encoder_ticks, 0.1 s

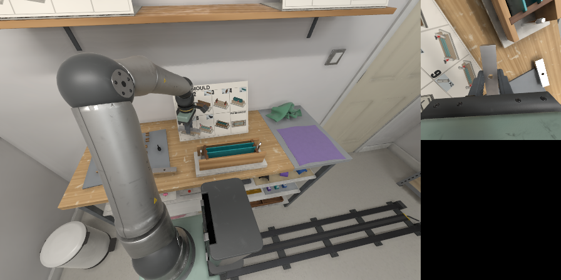R joints 79 24 -31 104 15 56 -91, -71 -477 1008, 0 0 -100, 41 91 0, 25. Torso joints 516. Base. Head -100 48. Camera -81 72 1526, -12 -66 -74, -98 17 0
2943,2320,1697,3229,2214,2687,1009,25,516,0,0,2048,910,2594

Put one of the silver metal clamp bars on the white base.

2927,2288,1672,3231,2200,2716,1073,0,516,0,0,2048,911,2594
